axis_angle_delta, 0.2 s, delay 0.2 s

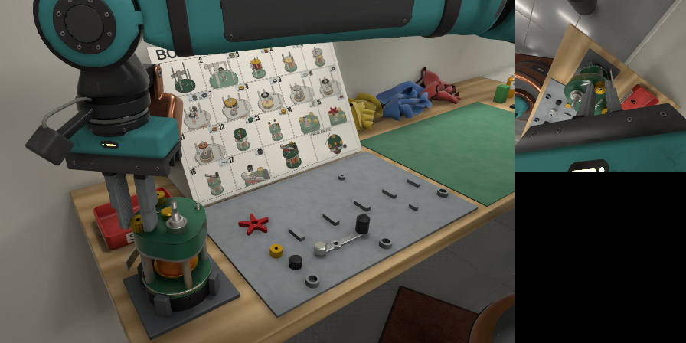R 827 349 136, 0 0 -100, 99 12 0, 19. Camera 579 667 409, 26 -83 -49, -96 -29 -2

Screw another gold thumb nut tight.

position: 0.0 0.1 0.1; rotation: 0.00 0.00 -1.00 41.3; gripper: 1.4
